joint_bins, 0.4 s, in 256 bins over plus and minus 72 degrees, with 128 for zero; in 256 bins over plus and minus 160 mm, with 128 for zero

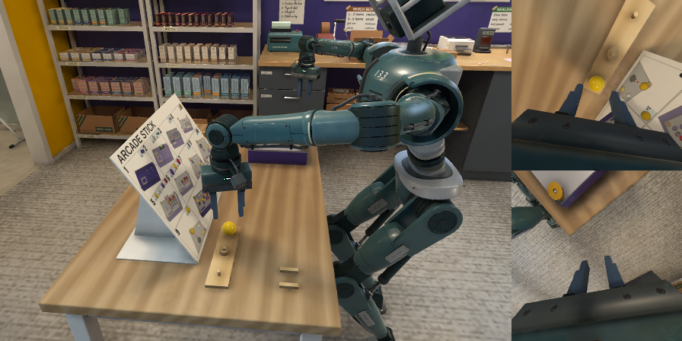R joints 101 95 -90 124 -85 99 -37, 311 -409 122, 0 0 -100, 92 -38 0, 29. L joints 112 57 -123 81 -76 78 -56, 507 399 75, 0 0 -100, 97 26 0, 50. Torso joints 326. Base. Camera 373 1076 572, 9 -87 -49, -100 -10 0

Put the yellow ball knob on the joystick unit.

128 128 128 128 128 128 128 68 124 128 128 128 127 124 128 115 128 128 128 128
